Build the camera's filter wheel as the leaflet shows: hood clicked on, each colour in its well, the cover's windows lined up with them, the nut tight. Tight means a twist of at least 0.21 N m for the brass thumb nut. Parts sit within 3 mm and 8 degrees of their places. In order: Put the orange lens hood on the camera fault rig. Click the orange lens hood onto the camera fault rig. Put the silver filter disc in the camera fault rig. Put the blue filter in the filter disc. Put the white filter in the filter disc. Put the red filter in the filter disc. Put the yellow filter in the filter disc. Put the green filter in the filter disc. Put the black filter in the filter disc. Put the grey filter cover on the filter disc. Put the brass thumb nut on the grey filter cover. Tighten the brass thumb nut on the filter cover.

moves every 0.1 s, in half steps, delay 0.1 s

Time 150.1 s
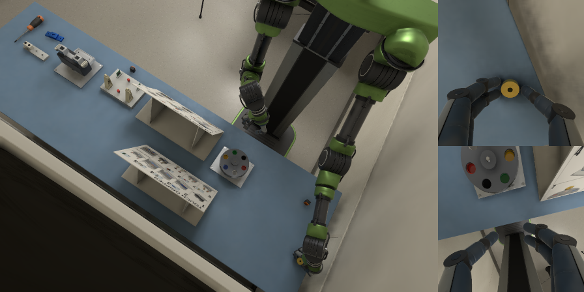C569 R571784376500600500425500566042t500470645i512529647m488529647e573786450 L631827233500600500544500410032t500525645i512475646m488476647e648757331

Lt500495500i500504500m500505500
Lt500495500i500504500m500505500
Lt500501500i500504500m500501500
Lt500501500i500504501
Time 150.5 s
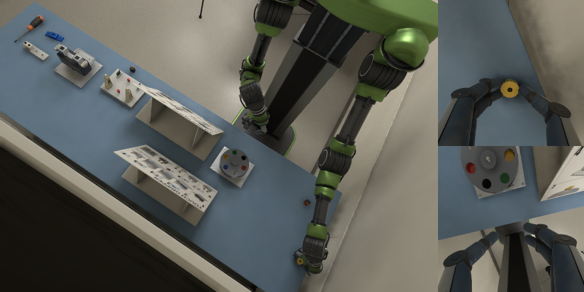C569 R571784376500600500425500566042t500470645i512529647m488529647e573786450 L631827233500600500544500410024t500520646i512479646m488480647e648757331

Lt500499499i500499500m500502499
Lt500492498i500502499m500506498
Lt500487496i500506497m500509497
L500494503i500508497m500509497
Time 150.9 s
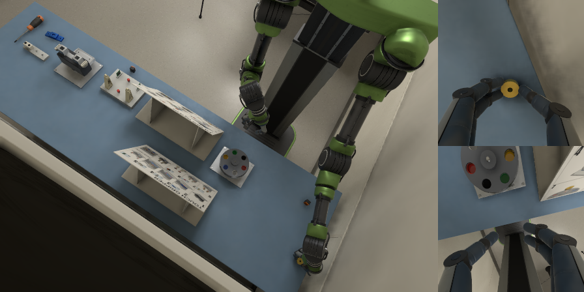C569 R571784376500600500425500566042t500470645i512529647m488529647e573786450 L631827233500600500544500410022t500520645i512480646m488481647e648757331

L500476503m500510497
L502458510500498500500
L511448536500492500500
L521454569500484500500
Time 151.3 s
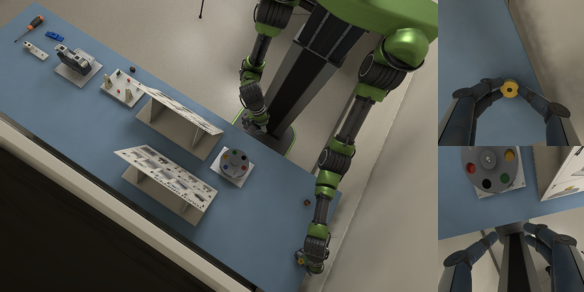C569 R571784376500600500425500566042t500470645i512529647m488529647e573786450 L631825233500600500544500410021t500519645i512481646m488481647e648758332

L533468599500476500500t500488496i500509498m500511497
L538480614501472498500t500487495i500510497m500512496
L540490621501470498500t500486495m500513496
L539496622501470498500
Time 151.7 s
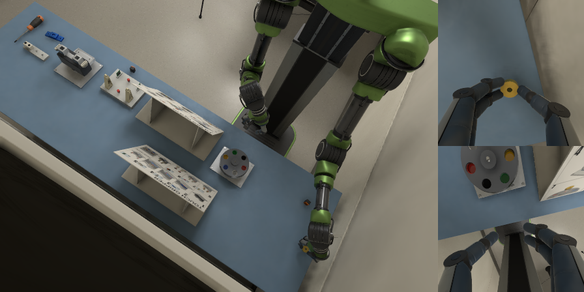C569 R571784376500600500425500566042t500470645i512529647m488529647e573786450 L635819246500600499554500416021t500519645i512481646m488481647e652768344

L540500621501472498500
L537500615503472500500
L535500603503476500500
L530498587502478501500
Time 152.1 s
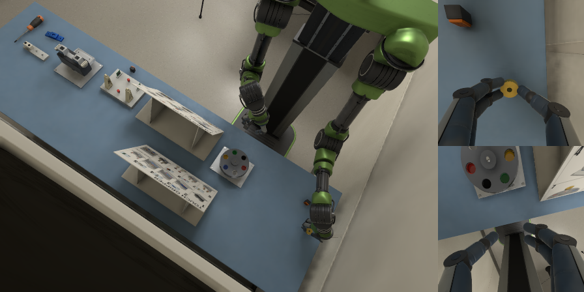C569 R571784376500600500425500566042t500470645i512529647m488529647e573786450 L641819265500600499567499425020t500518645i512481646m488481647e656778360

L523500565500484500500
L516500546501488498500
L507500528
L504498514
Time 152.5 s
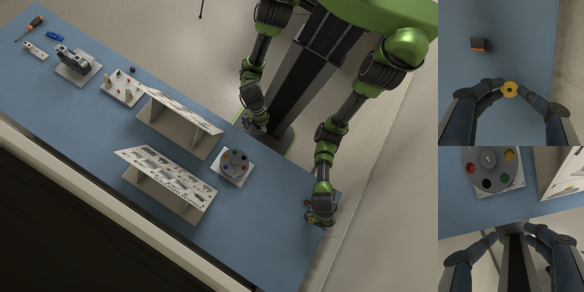C569 R571784376500600500425500566042t500470645i512529647m488529647e573786450 L645819278500600500574500433020t500518645i512481646m488481647e659782369

hold
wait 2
R500498503
R500494503
R500490503e498490499 Le500492500
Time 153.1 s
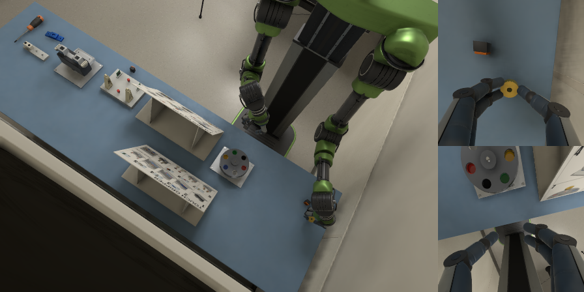C569 R571784376500600500425500566042t500470645i512529647m488529647e573786450 L646819279500600500575500434020t500518645i512481646m488481647e659782370

R500484503e500484500 L499500502e500484503
R500478503e502476501 Le502478504
R500474503e500472500 L500500503e502474504
R500468503e500468500 Le502470504
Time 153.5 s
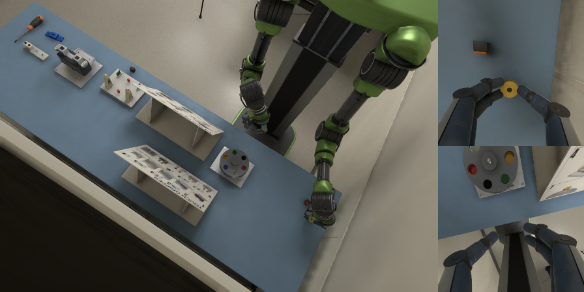C569 R571781376500600500425500566042t500470645i512529647m488529647e573784450 L646819278500600500575500434020t500518645i512481646m488481647e659780371

R500464503e500464500 Le502466504
R500458503e500458500 Le502460504
R500454503e500454500 Le502456504
R500450503e500450500 Le502452504
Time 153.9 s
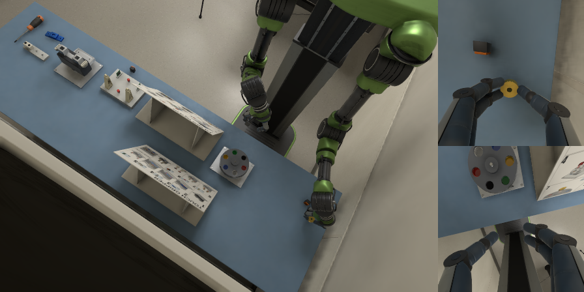C569 R571775376500600500425500566042t500470645i512529647m488529647e573778450 L646819279500600500575500434020t500518645i512481646m488481647e660775371

R500448503e500448500 Le502448504
R500446503e500446497 Le500446503
R500444503e500446497 Le502446501
R500442503e500446494 Le500446500
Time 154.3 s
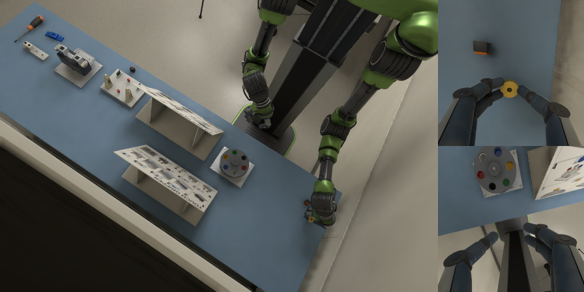C569 R571768376500600500425500566042t500470645i512529647m488529647e573770450 L646819279500600500575500434020t500518645i512481646m488481647e660767372

R502440501e498446493 Le498446499
R502438501e498446493 Le500446497
R500440503e498446493 L500498500499500502500e498444496
R500440503e498446493 Le498444493
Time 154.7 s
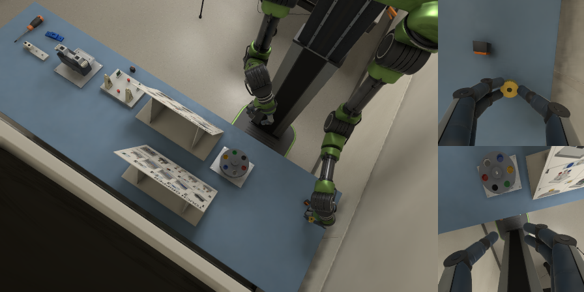C569 R571758376500600500425500566042t500470645i512529647m488529647e573761449 L646819279500600500575500434020t500518645i512481646m488481647e660758372

R500442503e498446496 Le498444493
R500444503e500446497 L500498503e497444492
R500446503e500446500 Le496442489
R500450503e500446503 Le495442488
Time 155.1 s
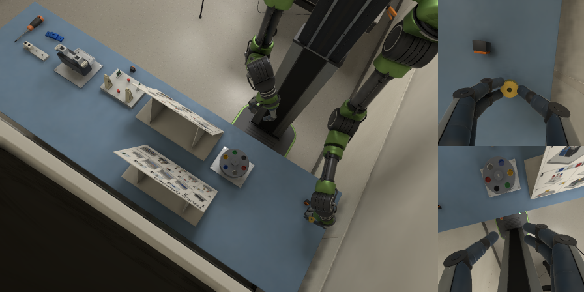C569 R571748376500600500425500566042t500470645i512529647m488529647e573752448 L646819278500600500575500434020t500518645i512481646m488481647e660749371

R500454503e500446506 Le495440485
R500458503e502448507 Le495442485
R500462503e500454506 L500496503e495448485
R500468503e500464503 Le495458488
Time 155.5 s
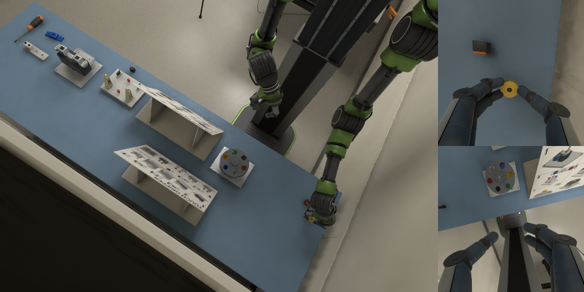C569 R571741376501600500425500566042t500470645i512529647m488529647e573743449 L646819278500600500575500434020t500518645i512481646m488481647e659739369

R500472503e500472500 Le496468489
R500478503e500480497
R500482503e500484497 L500496503
hold
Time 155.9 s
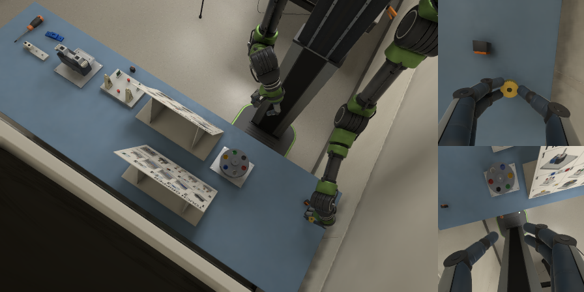C569 R571736376500600500425500566042t500470645i512529647m488529647e573738450 L646819278500600500575500434020t500518645i512481646m488481647e658733367

hold
hold
L497498503500498500500
L483498507499488507500
L464498511498474514500
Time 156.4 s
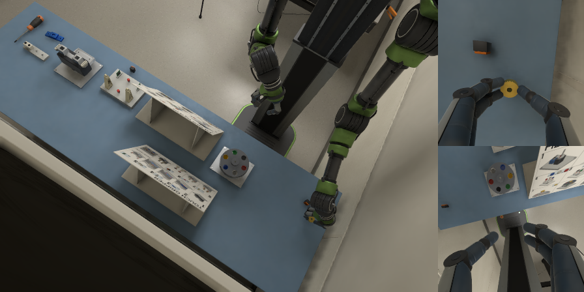C569 R571735376500600500425500566042t500470645i512529647m488529647e573737450 L646819278500600500575500434020t500518645i512481646m488481647e658732367

L440496517496458523500
L424494523495446530500
L414492528495436533500
L413490530496432531500
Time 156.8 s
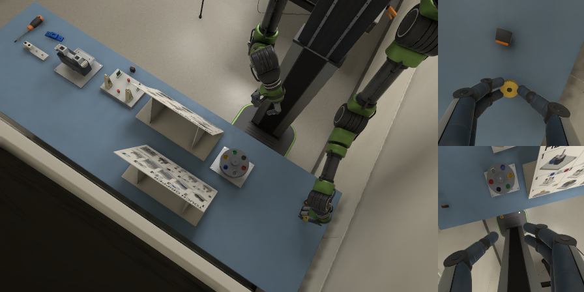C569 R571735376500600500425500566042t500470645i512529647m488529647e573737450 L637819280490599497586507449020t500518645i512481646m488481647e657732367

L416488532499428528500
L420486533500428527500t500487495i500511496m500514495
L426486536503426524500
L429486536503426521500
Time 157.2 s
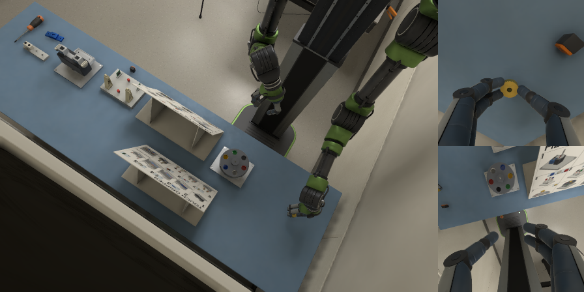C569 R571735376500600500425500566042t500470645i512529647m488529647e573737450 L623817285476596488596522486020t500518645i512481646m488481647e655732369

L433484537504424517500
L434482538505424515500
L436482539504424514500
L437482541504424511500
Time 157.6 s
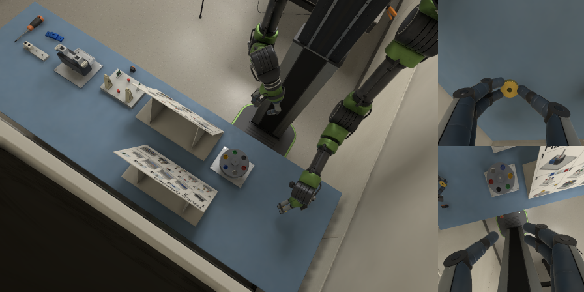C569 R571735376500600500425500566042t500470645i512529647m488529647e573737450 L611815290473594478591532527020t500518645i512481646m488481647e652732370

L442480542504424511500
L440480543503422508500
L442480545503422508500
L441480546503422508500
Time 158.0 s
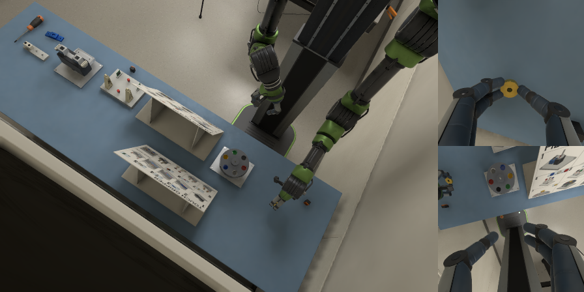C569 R571735376500600500425500566042t500470645i512529647m488529647e573737450 L601812297479593468569537563020t500518645i512481646m488481647e650732371

L442478548502424510500
L441478549502424510500
L438478552504424511500
L435480552505424512500
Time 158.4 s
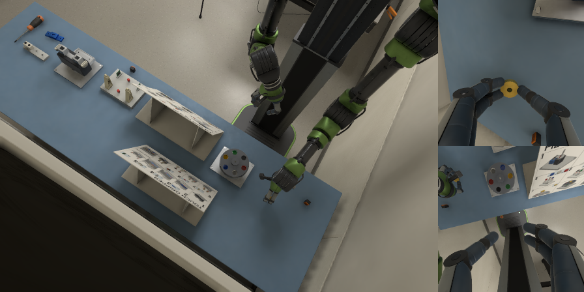C569 R571735376500600500425500566042t500470645i512529647m488529647e573737450 L593810303489592463539538584020t500518645i512481646m488481647e647732373

L432478552505424515500
L431480554508424518500
L430478558510424519500
L428478564514426520500
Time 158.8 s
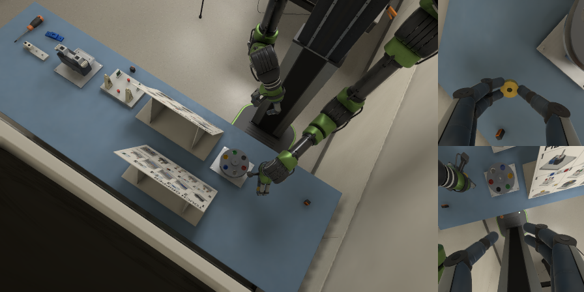C569 R571735376500600500425500566042t500470645i512529647m488529647e573737450 L581806312500593463492537592020t500518645i512481646m488481647e645732375

L428478570520428520500
L428478575524430518500
L429478584531430516500
L430476588534434516500
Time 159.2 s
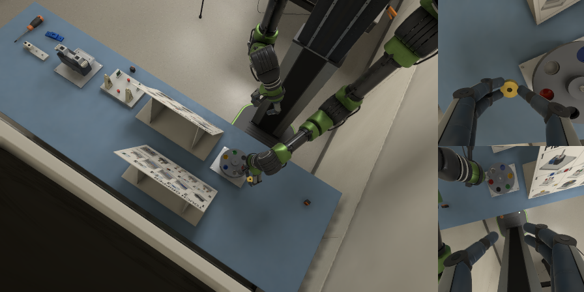C569 R571735376500600500425500566042t500470645i512529647m488529647e573737450 L569803323504596472451526583020t500518645i512481646m488481647e643732376

L436478585535440515500
L445482577532450512500
L460492561525464508500
L474500541519476506500
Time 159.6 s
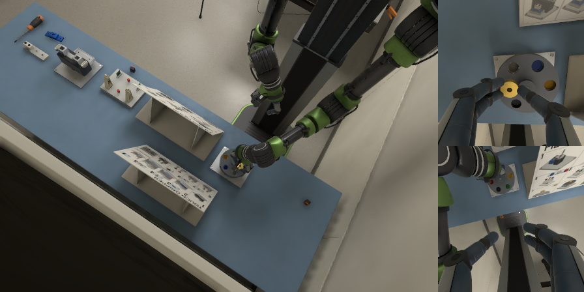C569 R571735376501600500425500566042t500470645i512529647m488529647e573737450 L559800335503599490426509566020t500518645i512481646m488481647e641732378

L487504523
L495504512
L499502504502498501500
hold
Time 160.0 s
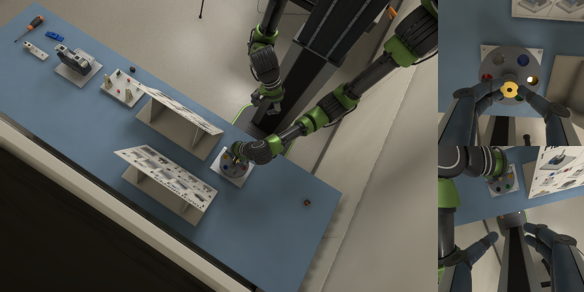C569 R571735376501600500425500566042t500470645i512529647m488529647e573737450 L554800342501600500417501556020t500518645i512481646m488481647e640731379

hold
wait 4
L504500501
hold
hold
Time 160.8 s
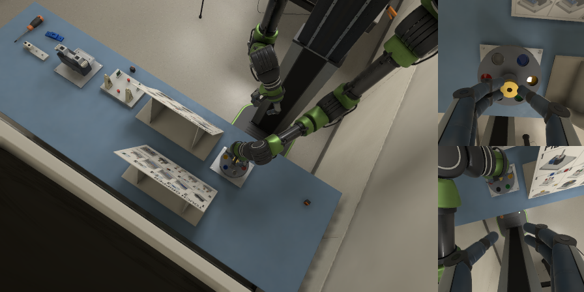C569 R571735376501600500425500566042t500470645i512529647m488529647e573737450 L554800342500600500417500555020t500518645i512481646m488481647e641731379

hold
R482498503500508500500
R458498506500516500500
R428498512500528500500
R406500519502536501500
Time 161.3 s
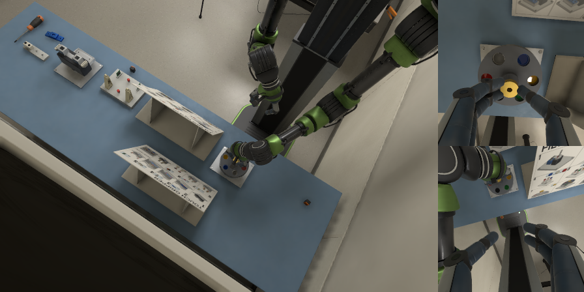C569 R568735376501600500427501568042t500470645i512529647m488529647e573737450 L554800342500600500417500555020t500518645i512481646m488481647e641732379

R394500527500540503500
R387500534500542503500
R389498541500542503500
R394498545500542503500
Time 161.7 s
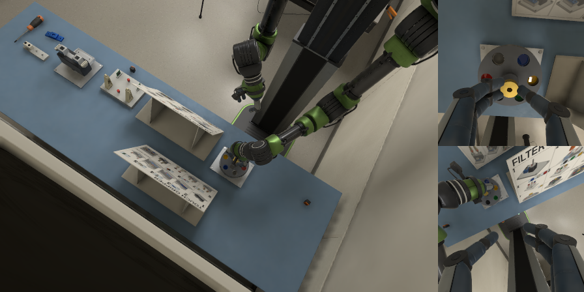C569 R554735379501600500440500580042t500470645i512529647m488529647e572737450 L554800342500600500417500555020t500518645i512481646m488481647e641732379

R408498547500538503500
R425498543502532501500
R444498536502524501500
R461498527502518501500
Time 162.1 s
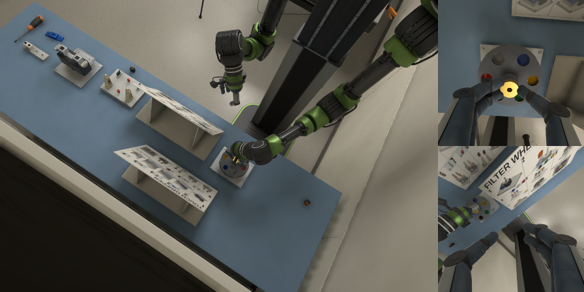C569 R536735386501600500462500593042t500470645i512529647m488529647e571737451 L554800342500600500417500555020t500518645i512481646m488481647e641732379

hold
R492500509
hold
hold
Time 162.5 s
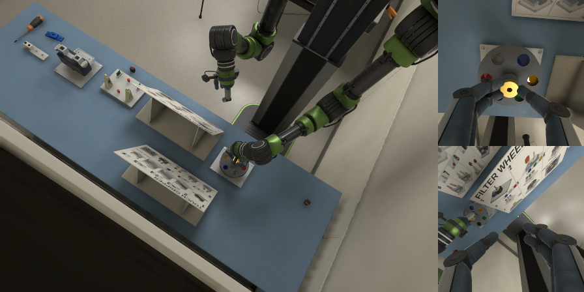C569 R530735390500600500470500595042t500470645i512529647m488529647e571737451 L554800342500600500417500555020t500518645i512481646m488481647e641732379

R502498501
hold
L503500500
L503506500
L503508500499500502500
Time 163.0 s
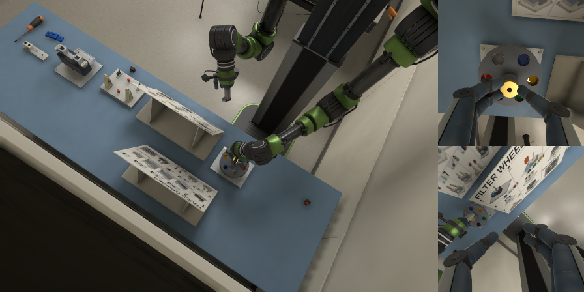C569 R530735390500600500470500595042t500470645i512529647m488529647e571737451 L554801342500600500417500556020t500518645i512481646m488481647e641732379

L502510501
L502510501
L502510501
L502508501
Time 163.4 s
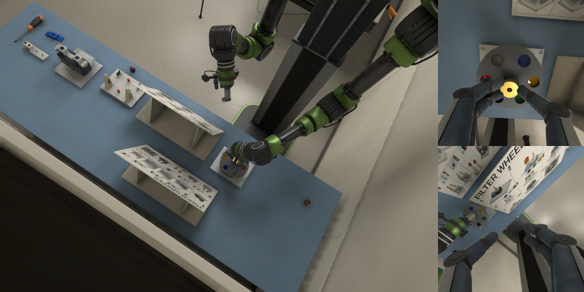C569 R530735390500600500470500595042t500470645i512529647m488529647e571737451 L554802342500600500417500556020t500518645i512481646m488481647e641732379

hold
hold
hold
L503500500500546500500
L504498501500592500500
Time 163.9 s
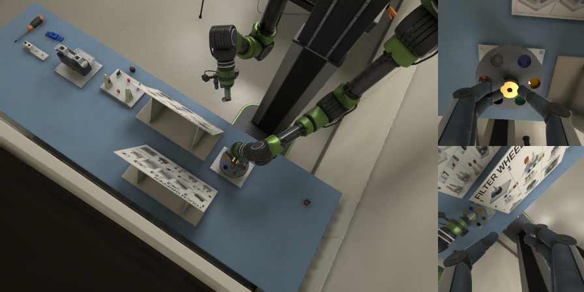C569 R530735390500600500470500595042t500470645i512529647m488529647e571737451 L554803342500600500417500556020t500519645i512481646m488482647e640731379

L504498501500630500500
L504498501500642500500i500509497m500513495
L504498501501648498500
L504498501501648498500
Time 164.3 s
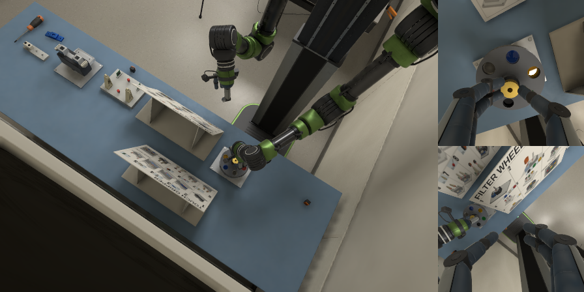C569 R530735390500600500470500595042t500470645i512529647m488529647e570737451 L554803342500600499461501592020t500519645i512482646m488482646e632727373

R504498501 L503498500503648497500
L503498500503648497500
L503498500503648497500
L504498498501648498500
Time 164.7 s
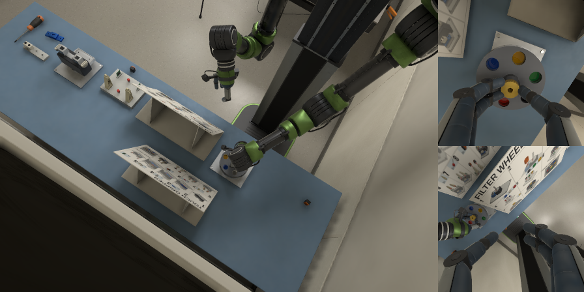C569 R530735390500600500470500595042t500470645i512529647m488529647e571737451 L555803342499600499542501591020t500519645i512482646m488483646e618718367

L504498498501648498500
L504498498500650500500
L504498498498650499500
L501498498498650499500
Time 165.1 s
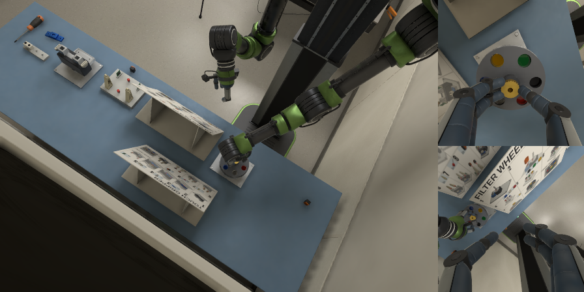C569 R530735390500600500470500595042t500470645i512529647m488529647e571737451 L555803342499600501595500531020t500520645i512482646m488483646e611713370

L501498498498648499500
L501498498498648499500
L501498498497648500500
L501498498497650500500
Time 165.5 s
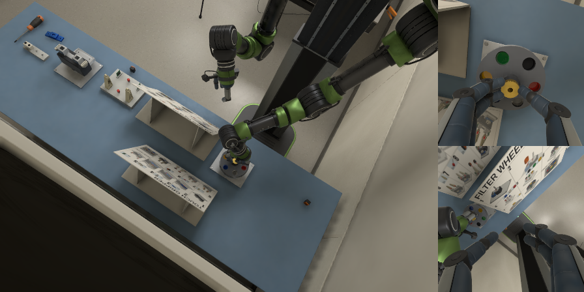C569 R530735390500600500470500595042t500470645i512529647m488529647e571737451 L555803342500600502587501450020t500519645i512482646m488483646e617720378

L501498498497650500500
L500498500497650500500
L500498500497648503500
L500498500497648503500
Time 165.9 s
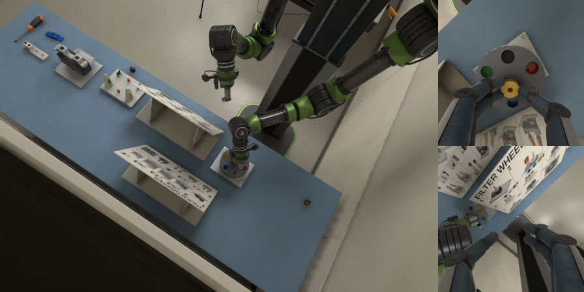C569 R530735390500600500470500595042t500470645i512529647m488529647e571737451 L554803342502600501521501402020t500519645i512482646m488483646e630729384

L500498500499642504500
L500498500499636504500
L500496500499602504500
L500496500499562504500
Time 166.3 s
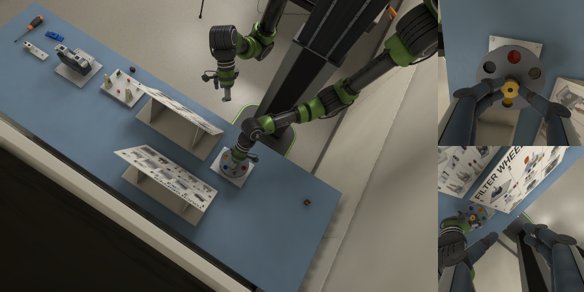C569 R530735390500600500470500595042t500470645i512529647m488529647e571737451 L554803342502600501444502417020t500519645i512482646m488483646e643733387

hold
hold
hold
L500498500499500502500
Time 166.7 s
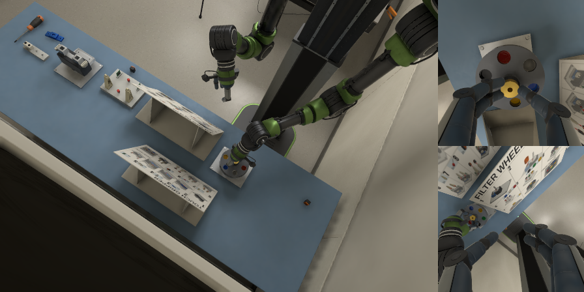C569 R530735390500600500470500595042t500470645i512529647m488529647e571737451 L554803342501600500424501435020t500519645i512482646m488482646e646734387

hold
hold
hold
L503498500500498500500t500491497i500506498m500509497
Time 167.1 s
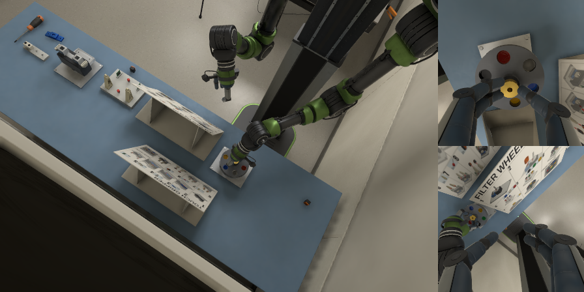C569 R530735390500600500470500595042t500470645i512529647m488529647e571737451 L554803342500600499424500435020t500519645i512481646m488482646e646734387

L503498500500496500500t500498500i500501500m500502500
L503498500500492500500t500501500i500499500m500499500
L504498501500484500500t500502500i500498500m500498500
L504500501500450500500t500503500i500497500m500497500
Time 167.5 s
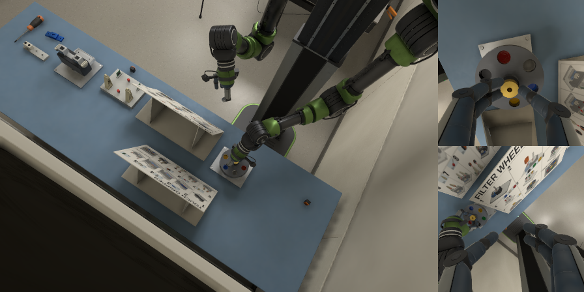C569 R530735390500600500470500595042t500470645i512529647m488529647e570737451 L554803342501600499425500434023t500520645i512480646m488480647e646734387

L504500501500412500500t500504500i500496500m500497500
L504500501500378500500i500498500
L503498500498358499500
L500496500497350500500t500501500i500499500m500498500
